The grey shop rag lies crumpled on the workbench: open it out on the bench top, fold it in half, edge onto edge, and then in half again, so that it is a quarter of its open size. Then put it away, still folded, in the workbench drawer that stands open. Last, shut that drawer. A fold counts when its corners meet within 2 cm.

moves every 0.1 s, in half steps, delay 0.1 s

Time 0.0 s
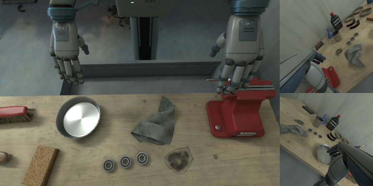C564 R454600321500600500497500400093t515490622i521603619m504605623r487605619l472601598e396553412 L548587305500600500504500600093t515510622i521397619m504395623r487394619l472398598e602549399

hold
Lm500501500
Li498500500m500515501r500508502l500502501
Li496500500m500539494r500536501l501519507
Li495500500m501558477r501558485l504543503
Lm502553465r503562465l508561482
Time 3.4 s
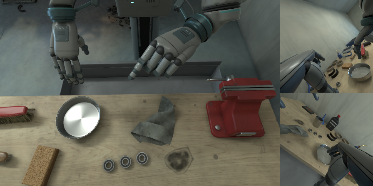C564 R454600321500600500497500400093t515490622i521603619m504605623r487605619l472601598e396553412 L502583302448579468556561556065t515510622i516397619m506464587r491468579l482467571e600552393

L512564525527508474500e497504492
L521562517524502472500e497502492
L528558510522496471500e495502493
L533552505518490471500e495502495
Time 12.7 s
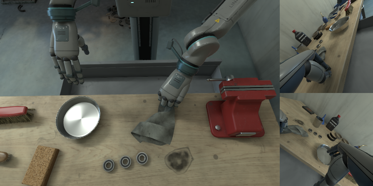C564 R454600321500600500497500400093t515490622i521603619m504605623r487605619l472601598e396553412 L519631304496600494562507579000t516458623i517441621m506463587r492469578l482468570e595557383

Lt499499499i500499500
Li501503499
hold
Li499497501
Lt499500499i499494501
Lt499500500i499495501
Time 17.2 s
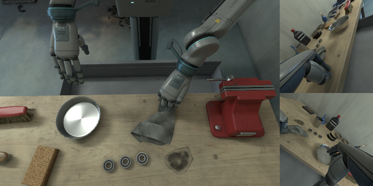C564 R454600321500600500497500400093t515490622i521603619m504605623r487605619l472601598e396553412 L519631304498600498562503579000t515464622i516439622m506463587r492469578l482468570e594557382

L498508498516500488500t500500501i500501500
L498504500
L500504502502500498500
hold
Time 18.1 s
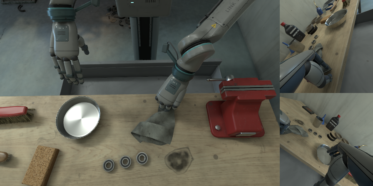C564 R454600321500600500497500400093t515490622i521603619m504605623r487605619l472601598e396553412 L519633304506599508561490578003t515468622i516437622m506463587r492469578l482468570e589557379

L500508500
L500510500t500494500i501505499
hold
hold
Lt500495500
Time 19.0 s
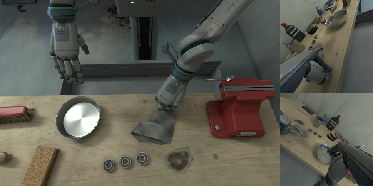C564 R454600322500600500497500400093t515490622i521603619m504605623r487605619l472601598e396553412 L519633304506600507561491578000t515460623i516440622m506463587r492469578l482468570e589557379

Lt500494499
hold
Lt500494499i499493501
L502508500i499493501
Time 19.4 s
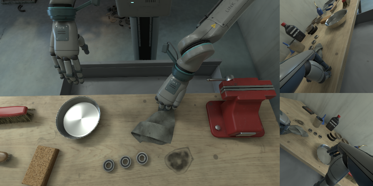C564 R454600322500600500497500400093t515490622i521603619m504605623r487605619l472601598e396553412 L519633304506600507561491578000t515459623i516438622m506462587r492469578l482468570e589557379

Lt500491496i500501500m500502498r500500499
L500508498t502482491i502512497m500502496r500501496l501500497
Lt503475486i504520494l502501496
Lm501502496r500501496
Lm501502496r500501496l502501496
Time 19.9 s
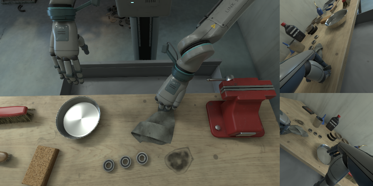C564 R454600322500600500497500400093t515490622i521603619m504605623r487605619l472601598e396553412 L519633304506600507561490578000t517454621i517440622m506462586r492469576l482468568e589557379

Li501517494m501502496r500501496l501501496
Lm500502496r500501496
Lm500502496r500501496l501501496
Lm500502496r500501496
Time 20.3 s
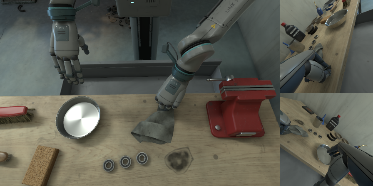C564 R454600322500600500497500400093t515490622i521603619m504605623r487605619l472601598e396553412 L519633304506600507561490578000t517454621i517440622m506463584r492471572l483470563e589557379

L502498498500500500500r500501496l501500497
L502490500500498500500m501502496r500501496
L502480502500494500500r500500496
L501464504498492502500l500499499
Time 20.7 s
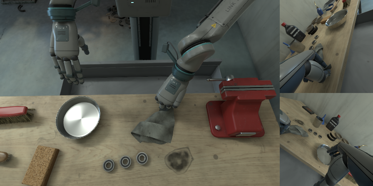C564 R454600321500600500497500400093t515490622i521603619m504605623r487605619l472601598e396553412 L519632304506600507561491579000t517454621i516440622m506463583r492472568l484470559e589556379

L497446505496488503500m500502496r500500497l500499499
L495432507494480503500r500500497
L493422509494472503500t501480489l500499499e485452536
L491418511494468503500r499499498e479450539
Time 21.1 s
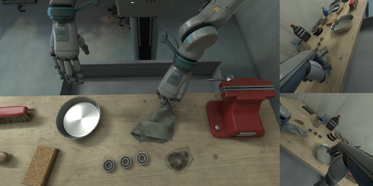C564 R454600321500600500497500400093t515490622i521603619m504605623r487605619l472601598e396553412 L518621305503600505553494585000t517453620i516440622m506463583r492472565l483469557e588550384

L492422517494468503500m501502496r499499498e474448544
L490436532496468501500e471448551
L486452544498468500500
L486472557498470500500m500501496
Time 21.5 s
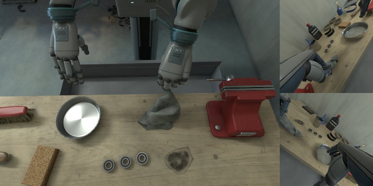C564 R454600321500600500497500400093t515490622i521603619m504605623r487605619l472601598e396553412 L517605309501600502530498595000t517453620i516440622m506463582r492471564l483469556e583539394

L487488564500474500500e485468549
L487498568500474500500e499484535
L489502562500478500500m501501496e505492523
L491502550502484500500m501501496e506496513
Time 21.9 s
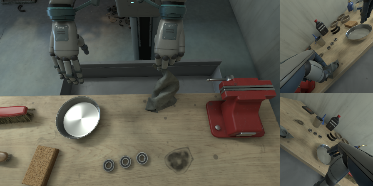C564 R454600321500600500497500400093t515490622i521603619m504605623r487605619l472601598e396553412 L514601323500600500509500600000t517453620i516440622m506463581r492471564l483469556e579531405

L493502533502488500500m501501496e505500505
Lm500501496e502502500
L498500502m500501496
Lm500501496
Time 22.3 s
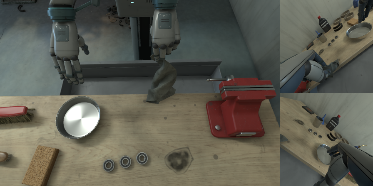C564 R454600321500600500497500400093t515490622i521603619m504605623r487605619l472601598e396553412 L512602331500600500500500600000t517452620i516439622m506463580r492471564l483469556e580531407

Lm500501496
hold
Lm501501497
Lm501501497
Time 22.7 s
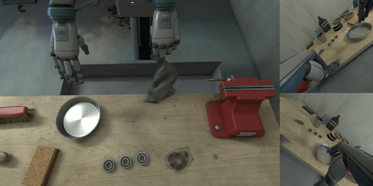C564 R454600321500600500497500400093t515490622i521603619m504605623r487605619l472601598e396553412 L512601330500600501500499600000t517452620i516439622m506464576r492471564l483469556e580531407

hold
Lm500502498
Lm500502498
hold
Lm500501497
hold
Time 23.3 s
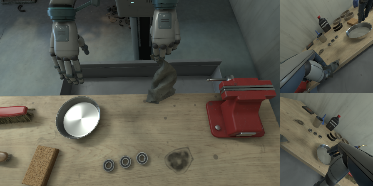C564 R454600321500600500497500400093t515490622i521603619m504605623r487605619l472601598e396553412 L512601330500600501500499600000t517452620i516439622m507465574r492471564l483469556e580531407

hold
Lm501501498
hold
Lm500501498
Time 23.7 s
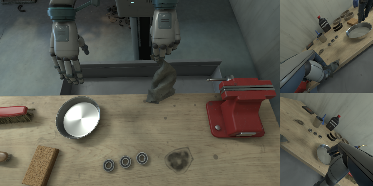C564 R454600321500600500497500400093t515490622i521603619m504605623r487605619l472601598e396553412 L512601330500600501500499600000t517452620i516439622m506466573r492471564l483469556e580531407

hold
hold
Lm500501498
hold
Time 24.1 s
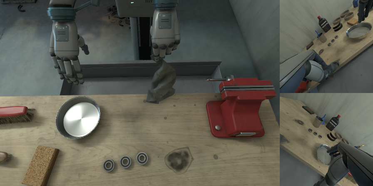C564 R454600321500600500497500400093t515490622i521603619m504605623r487605619l472601598e396553412 L512601330500600501500499600000t517452620i516439622m506466572r492471564l483469556e580531407

hold
Lm501501498
hold
hold
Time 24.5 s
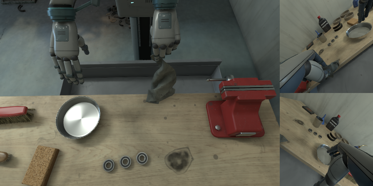C564 R454600321500600500497500400093t515490622i521603619m504605623r487605619l472601598e396553412 L512601330500600501500499600000t517452620i516439622m506466572r492471564l483469556e580531407

hold
hold
hold
hold
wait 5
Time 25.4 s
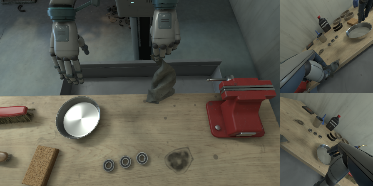C564 R454600321500600500497500400093t515490622i521603619m504605623r487605619l472601598e396553412 L512601330500600501500499600000t517452620i516439622m507466572r492471564l483469556e580531407

hold
hold
hold
hold
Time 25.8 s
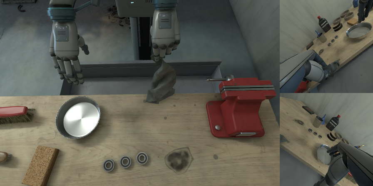C564 R454600321500600500497500400093t515490622i521603619m504605623r487605619l472601598e396553412 L512601330500600501500499600000t517452620i516439622m507466572r492471564l483469556e580531407

hold
hold
hold
hold
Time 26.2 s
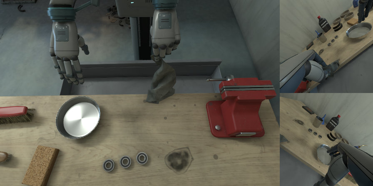C564 R454600321500600500497500400093t515490622i521603619m504605623r487605619l472601598e396553412 L512601330500600501500499600000t517452620i516439622m507466572r492471564l483469556e580531407

hold
hold
hold
hold
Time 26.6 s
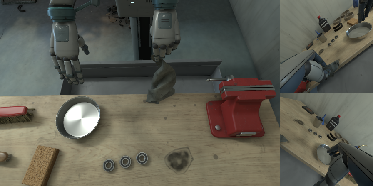C564 R454600321500600500497500400093t515490622i521603619m504605623r487605619l472601598e396553412 L512601330500600501500499600000t517452620i516439622m507466572r492471564l483469556e580531407

hold
hold
hold
hold
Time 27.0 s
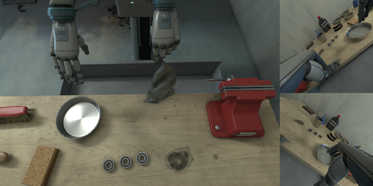C564 R454600321500600500497500400093t515490622i521603619m504605623r487605619l472601598e396553412 L512601330500600501500499600000t517452620i516439622m507466572r492471564l483469556e580531407

hold
hold
hold
hold
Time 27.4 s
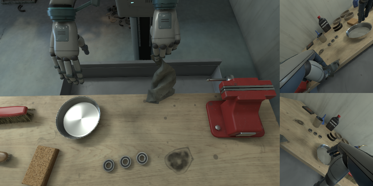C564 R454600321500600500497500400093t515490622i521603619m504605623r487605619l472601598e396553412 L512601330500600501500499600000t517452620i516439622m507466572r492471564l483469556e580531407

hold
hold
hold
hold
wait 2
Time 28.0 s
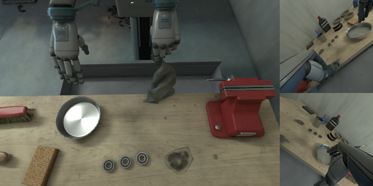C564 R454600321500600500497500400093t515490622i521603619m504605623r487605619l472601598e396553412 L512601330500600501500499600000t517452620i516439622m507466572r492471564l483469556e580531407

hold
hold
hold
hold
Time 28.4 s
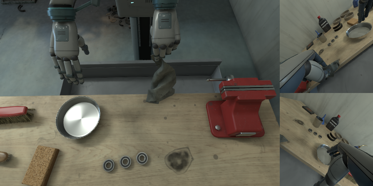C564 R454600321500600500497500400093t515490622i521603619m504605623r487605619l472601598e396553412 L512601330500600501500499600000t517452620i516439622m507466572r492471564l483469556e580531407

hold
hold
hold
hold
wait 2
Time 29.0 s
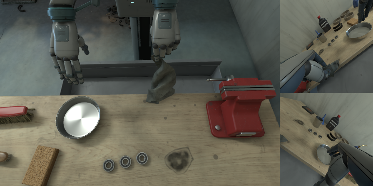C564 R454600321500600500497500400093t515490622i521603619m504605623r487605619l472601598e396553412 L512601330500600501500499600000t517452620i516439622m507466572r492471564l483469556e580531407

hold
hold
hold
hold
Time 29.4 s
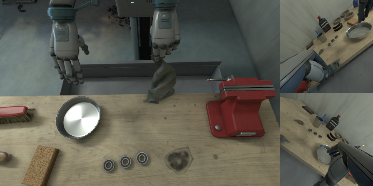C564 R454600321500600500497500400093t515490622i521603619m504605623r487605619l472601598e396553412 L512601330500600501500499600000t517452620i516439622m507466572r492471564l483469556e580531407

hold
hold
hold
hold
hold
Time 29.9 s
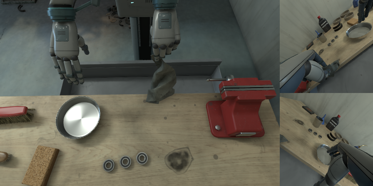C564 R454600321500600500497500400093t515490622i521603619m504605623r487605619l472601598e396553412 L512601330500600501500499600000t517452620i516439622m507466572r492471564l483469556e580531407

hold
hold
hold
hold
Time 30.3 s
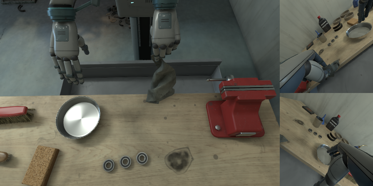C564 R454600321500600500497500400093t515490622i521603619m504605623r487605619l472601598e396553412 L512601330500600501500499600000t517452620i516439622m507466572r492471564l483469556e580531407

L502486502504502499500e515510490
L504470501508504499500m500501498e529520480
L506456503514506500500e533526473
L506446503518506499500e530528470
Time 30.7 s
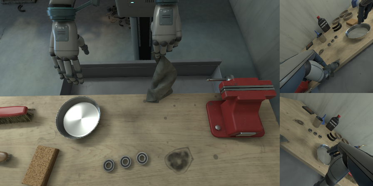C564 R454600321500600500497500400093t515490622i521603619m504605623r487605619l472601598e396553412 L513597331501600505502495600000t517452620i516439622m507466572r492471564l483469556e583533405

L508442503518506499500e520524473
L506444503518508499500e506512483
L505454503514506498500e495502493
L503466504510504499500
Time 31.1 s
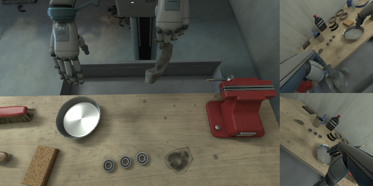C564 R454600321500600500497500400093t515490622i521603619m504605623r487605619l472601598e396553412 L514585332501598518507482598000t517452620i516439622m507466572r492471564l483469556e587538400

L502482502506502499500
hold
hold
hold
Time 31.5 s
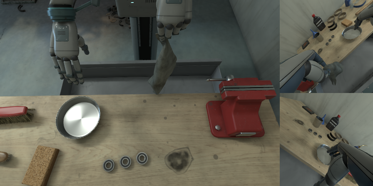C564 R454600321500600500497500400093t515490622i521603619m504605623r487605619l472601598e396553412 L515581333502598521508478597000t517452620i516439622m507466572r492471564l483469556e586537399

hold
hold
hold
hold
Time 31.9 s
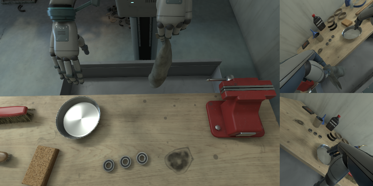C564 R454600321500600500497500400093t515490622i521603619m504605623r487605619l472601598e396553412 L515581333502598521508478597000t517452620i516439622m507466572r492471564l483469556e586537399

hold
hold
hold
hold
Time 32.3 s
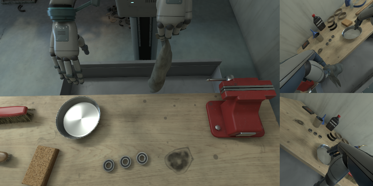C564 R454600321500600500497500400093t515490622i521603619m504605623r487605619l472601598e396553412 L515581333502598521508478597000t517452620i516439622m507466572r492471564l483469556e586537399

hold
hold
hold
hold
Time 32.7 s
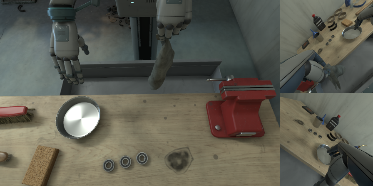C564 R454600321500600500497500400093t515490622i521603619m504605623r487605619l472601598e396553412 L515581333502598521508479597000t517452620i516439622m507466571r492471564l483469556e586537399

hold
hold
hold
hold
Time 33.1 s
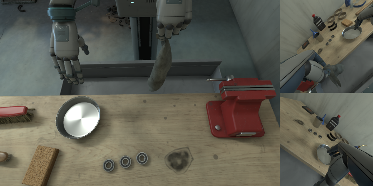C564 R454600321500600500497500400093t515490622i521603619m504605623r487605619l472601598e396553412 L515581333502598521508479597000t517452620i516439622m507466571r492471564l483469556e586537399

hold
hold
hold
hold
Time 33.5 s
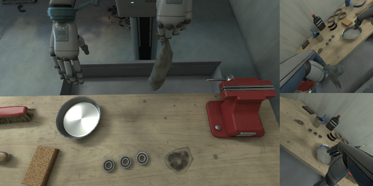C564 R454600321500600500497500400093t515490622i521603619m504605623r487605619l472601598e396553412 L515581333502598521508479597000t517452620i516439622m507466571r492471564l483469556e586537399

hold
hold
hold
hold
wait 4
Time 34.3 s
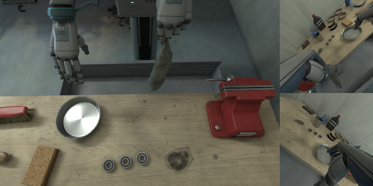C564 R454600321500600500497500400093t515490622i521603619m504605623r487605619l472601598e396553412 L515581333502598521508479597000t517452620i516439622m507466571r492471564l483469556e586537399

hold
hold
hold
hold
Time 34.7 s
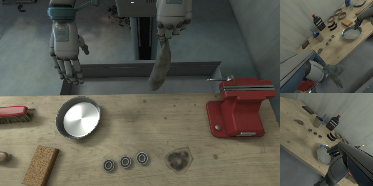C564 R454600321500600500497500400093t515490622i521603619m504605623r487605619l472601598e396553412 L515581333502598521508479597000t517452620i516439622m507466571r492471564l483469556e586537399

hold
hold
hold
hold
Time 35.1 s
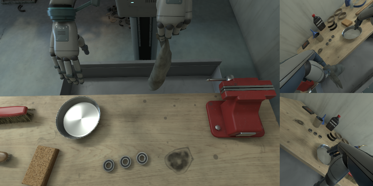C564 R454600321500600500497500400093t515490622i521603619m504605623r487605619l472601598e396553412 L515581333502598521508479597000t517452620i516439622m507466571r492471564l483469556e586537399

hold
hold
hold
hold
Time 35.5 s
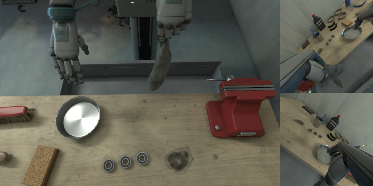C564 R454600321500600500497500400093t515490622i521603619m504605623r487605619l472601598e396553412 L515581333502598521508479597000t517452620i516439622m507466571r492471564l483469556e586537399

hold
hold
hold
hold
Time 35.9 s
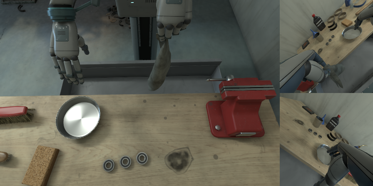C564 R454600321500600500497500400093t515490622i521603619m504605623r487605619l472601598e396553412 L515581333502598521508479597000t517452620i516439622m507466571r492471564l483469556e586537399

hold
hold
hold
hold
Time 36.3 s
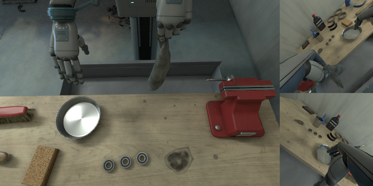C564 R454600321500600500497500400093t515490622i521603619m504605623r487605619l472601598e396553412 L515581333502598521508479597000t517452620i516439622m507466571r492471564l483469556e586537399

hold
hold
hold
hold
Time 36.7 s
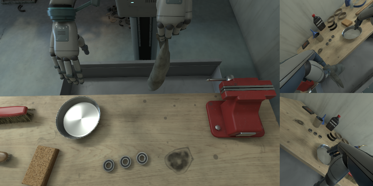C564 R454600321500600500497500400093t515490622i521603619m504605623r487605619l472601598e396553412 L515581333502598521508479597000t517452620i516439622m507466571r492471564l483469556e586537399

hold
hold
hold
hold
hold
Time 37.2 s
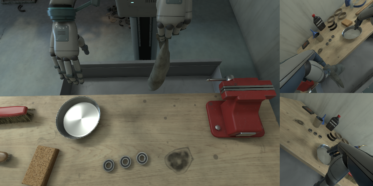C564 R454600321500600500497500400093t515490622i521603619m504605623r487605619l472601598e396553412 L515581333502598521508479597000t517452620i516439622m507466571r492471564l483469556e586537399

hold
hold
hold
hold
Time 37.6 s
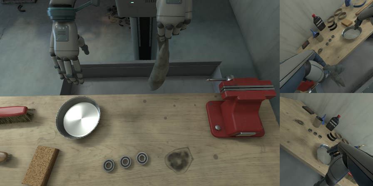C564 R454600321500600500497500400093t515490622i521603619m504605623r487605619l472601598e396553412 L515581333502598521508479597000t517452620i516439622m507466571r492471564l483469556e586537399

hold
hold
hold
hold
hold
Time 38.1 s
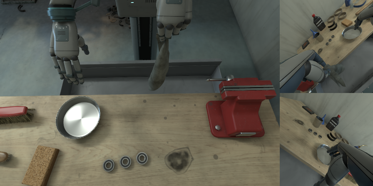C564 R454600321500600500497500400093t515490622i521603619m504605623r487605619l472601598e396553412 L515581333502598521508479597000t517452620i516439622m507466571r492471564l483469556e586537399

hold
hold
hold
hold
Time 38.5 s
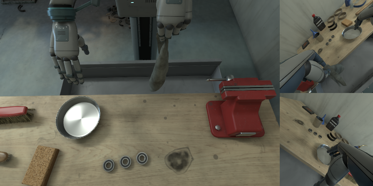C564 R454600321500600500497500400093t515490622i521603619m504605623r487605619l472601598e396553412 L515581333502598521508479597000t517452620i516439622m507466571r492471564l483469556e586537399

hold
hold
hold
hold
hold
